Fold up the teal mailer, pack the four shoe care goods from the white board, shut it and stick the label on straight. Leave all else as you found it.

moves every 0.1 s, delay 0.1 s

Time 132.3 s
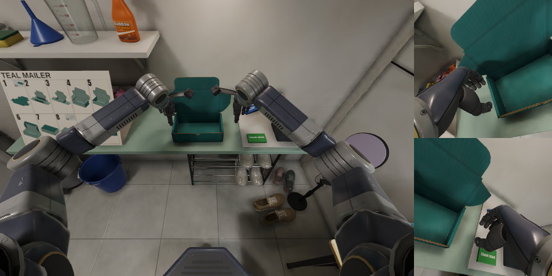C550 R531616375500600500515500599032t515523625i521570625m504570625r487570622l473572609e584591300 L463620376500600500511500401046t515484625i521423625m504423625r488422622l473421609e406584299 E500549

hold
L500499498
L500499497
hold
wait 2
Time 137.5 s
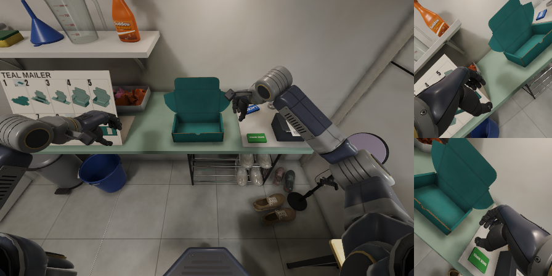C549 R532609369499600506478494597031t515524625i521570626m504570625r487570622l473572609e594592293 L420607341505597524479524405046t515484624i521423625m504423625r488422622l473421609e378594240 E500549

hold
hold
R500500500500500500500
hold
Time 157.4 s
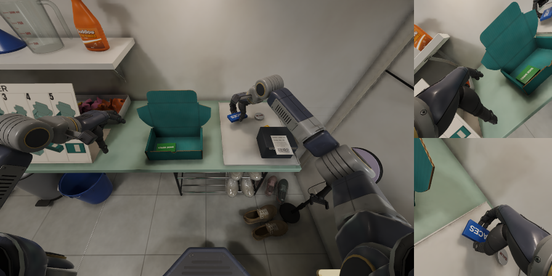C549 R534624388499600503461496592039t515513624i524566626m507566625r490541560l478540554e586593298 L420607341505597523479524405096t515513623i523394624m506394625r490460566l479461560e378594240 E500549

R490495453499510500500r500500501
R488497453499510500500t500503500i500499499l501500502
R481497455499510500500t500504500i500498500r500499502e500509494
R471498458499510500500t500508500i499496500m499496499r500500501e492505503
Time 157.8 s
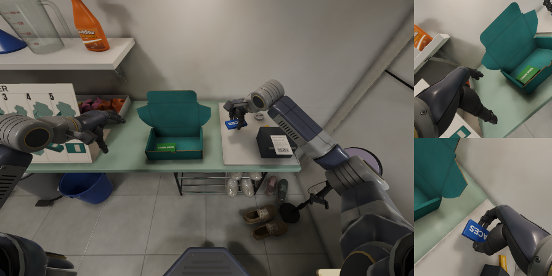C549 R529620369499600504474496597039t515512624i524566625m507566625r490541561l479540555e592597292 L420607341505597523479524405096t515513623i523394624m506394625r490460566l479461560e378594240 E500549

R461499469499508500500t500510499i499494499m499494498r500501498l500500498e480500514
R455500483499507500500t500509499i499495498m500495498r500500497e469497521
R452500492499506499500t500507499i500497499m500497499r500500497e461493524
R452500496500504499500t500505500i500499500m500498500r500500498e460491522
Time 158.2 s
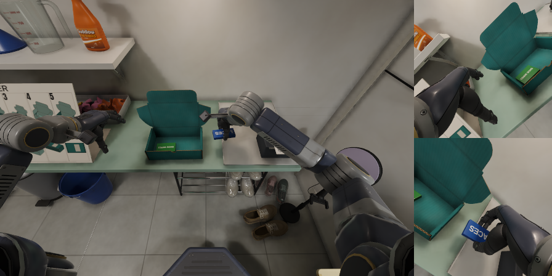C549 R514619356499600504487496599038t515512624i523565625m506565624r490542560l479540554e584598297 L420607341505597523479524405096t515513623i523394624m506394625r490460566l479461560e378594241 E500549

R452499498500504500500i500498500r500501500e459490519
R453499497500504500500e457491516
R453498496500504500500i500498499m500498499r500500501l500500501e456490513
R452499496500504501500t500504500i500499500m500499500r500499502l500500502e455490510
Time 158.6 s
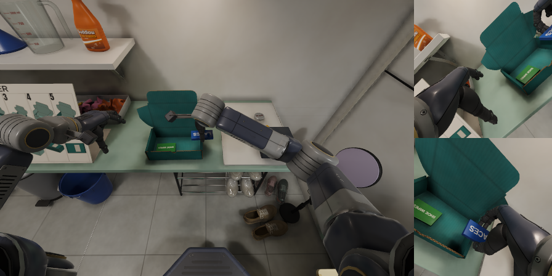C549 R495619355500600503493497600039t515512625i524566625m506566625r490542559l479540553e566594305 L420607341505597523479524405096t515513623i523394624m506394625r490460566l479461560e378594240 E500549

R467499497r500499502
R488500498501501500500t500503500r500499503l501499502
Ri500499499m500499499l501499502
Rr500500502
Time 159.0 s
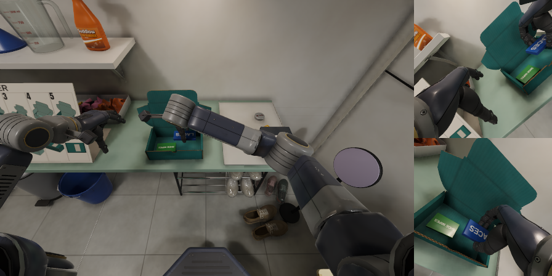C549 R479619354501600503498497600039t515512625i524566626m506567626r490541561l478540555e553591308 L420607341505597523479524405096t515513623i523394624m506394625r490460566l479461560e379594241 E500549

hold
Rr500500501l500500501
Rt501508499i499496499m500496498r500500499l500501500
R501499499t501509499i499495499m500495498r500500497l500501498
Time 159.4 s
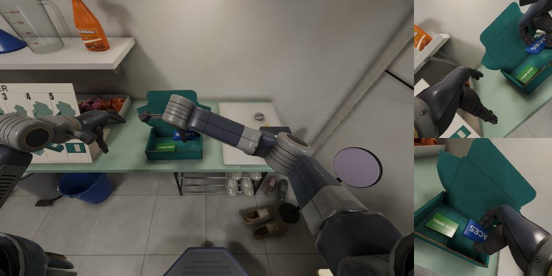C549 R479619355500600504498496600039t515512625i524566625m506567625r490541563l479539557e553591308 L420607341505597523479524405096t515513623i523394624m506394625r490460566l479461560e378594241 E500549

Rt501510499i499494499m500495498
Rt500509499r500500497l501500498
Rr500500497l500501498
Rt500508499i500497499m500496499l500501498
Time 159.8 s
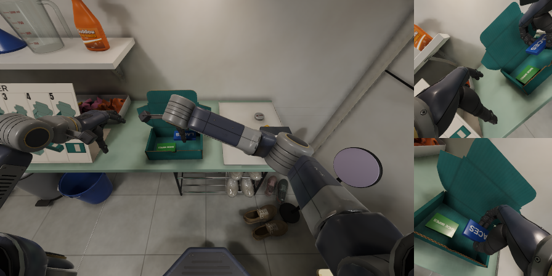C549 R479619354500600504498496600038t515513624i523565625m507566624r490541560l479540555e553591308 L420607341505597523479524405096t515513623i523394624m506394625r490460566l479461560e378594241 E500549

R501504499t500507499m500497499r500501498l500500498
R503518498t500506500l500500499
R505530497
R505533497t500507500m499496499r499501500
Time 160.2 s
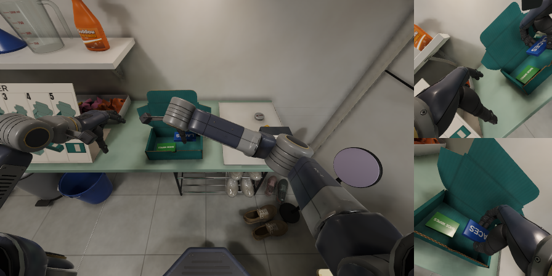C549 R479623354500600504498496600038t515512624i524565625m507566624r490541558l479541553e554593307 L420607341505597523479524405096t515513623i523394624m506394625r490460566l479461560e379594241 E500549

R503530498i499496499e505513493
R501526498e503509495
R501520498
R501511499i500497499
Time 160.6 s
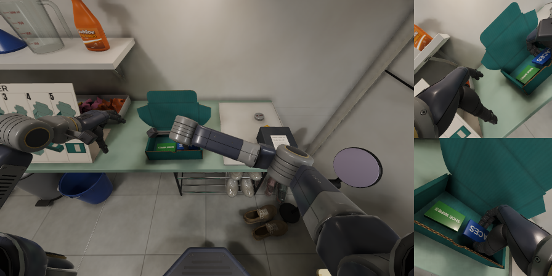C549 R480636354500600504498496600038t515512625i523565625m506565624r490542558l478541553e556599304 L420607341505597523479524405096t515513623i523394624m506394625r490460566l479461560e378594241 E500549

hold
R501501499
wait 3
Rt501506500m500497499
Rt500502500i500499500m500499500
Rt500499500i500501500m500501500
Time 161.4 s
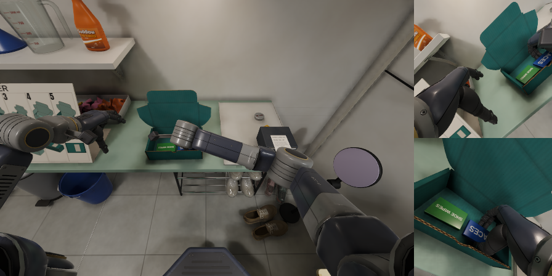C549 R480639354500600504498496600038t515512625i524565625m506565624r490542558l478541553e556600303 L420607342505597523479524405096t515513623i523394624m506394625r490460566l479461560e378594241 E500549

Rt500498500i500502500m500502500
Rt500496500i500504500m500504500
Rt500495500i500504500m500504500
Rt500492499i500512500m500513500r500498503l500500502
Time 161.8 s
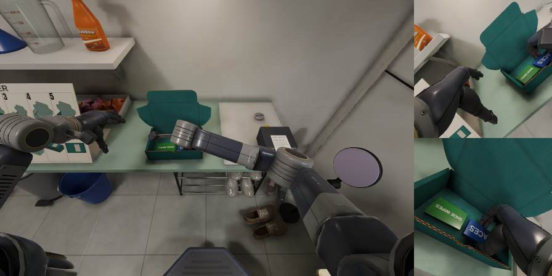C549 R480639354500600504498496600042t515511624i524568625m506568625r490542558l478541553e556600303 L420607341505597523479524405096t515513623i523394624m506394625r490460566l479461560e378594241 E500549

Rt500493500i500512501r500499505l500500503
Rt500494500l500500503
Ri500504500m500504500r500500504
R500497499t500499500l501498503
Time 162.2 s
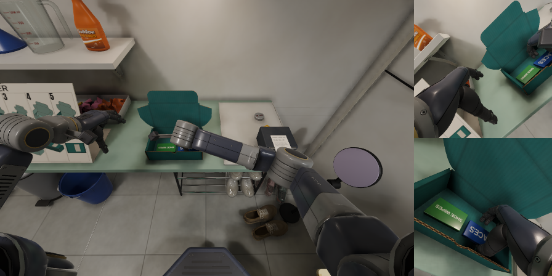C549 R480639354500600504498496600060t515505624i524580626m506580625r490541562l478541556e556600303 L420607341505597523479524405096t515513623i523394624m506394625r490460566l479461560e378594241 E500549

R499480498r500500502l501498503
R501461499t500503500r500500502l501499503
R510455499500499500500t500506500e506481509
R523461499500498500500t500508500e518485506
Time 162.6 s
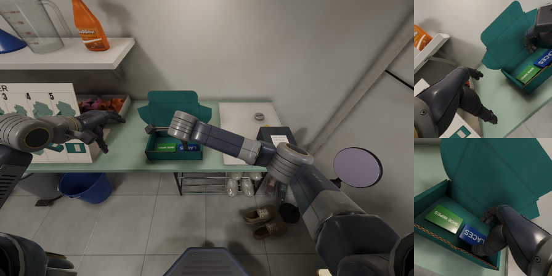C549 R480628354500600504498496600061t515505624i524581625m506581625r490541565l479539559e555597305 L420607341505597523479524405096t515513623i523394624m506394625r490460566l479461560e379594241 E500549

R539475499500497500500e533496498
R550488497500496500500e544504490
R554494496500496500500
R554495496499496500500
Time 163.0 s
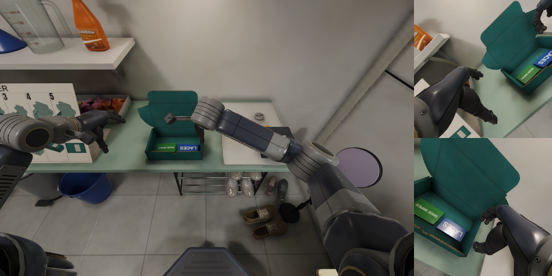C549 R495619353500600504494496600054t515512624i524581625m506581625r490541566l479539559e569595304 L420607341505597523479524405096t515513623i523394624m506394625r490460566l479461560e379594241 E500549

R553494497499496500500
R551495497500496500500e540505476
R552496500500496500500e538503474
R553497504500495500500e534504472
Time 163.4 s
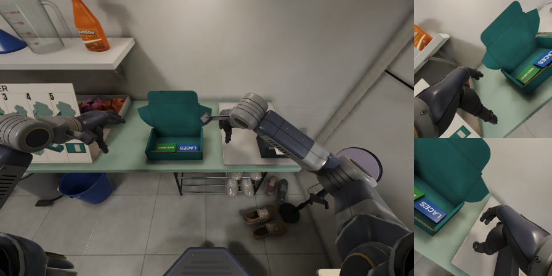C549 R518617352499600504488496599054t515512624i524581625m506581625r490541566l479539559e587599294 L420607341505597523479524405096t515513623i523394624m506394625r490460566l479461560e378594241 E500549

R553498511500494500500e529502473
R552498518500493500500
R549498524500492500500
R546498527500491500500
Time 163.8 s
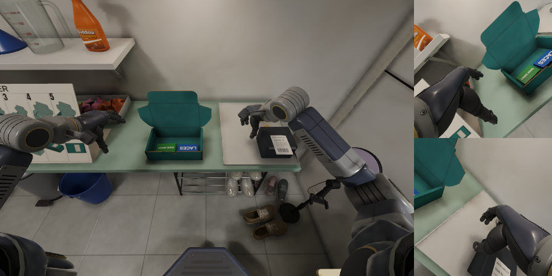C549 R543616358499600504477496597054t515512624i524581625m506581625r490541566l479539559e600600282 L420607342505597523479524405096t515513623i523394624m506394625r490460566l479461560e378594241 E500549

R546498527500491500500
R546499527500491500500
R546499528501491499500e506486504
R543499527501491499500e503484508
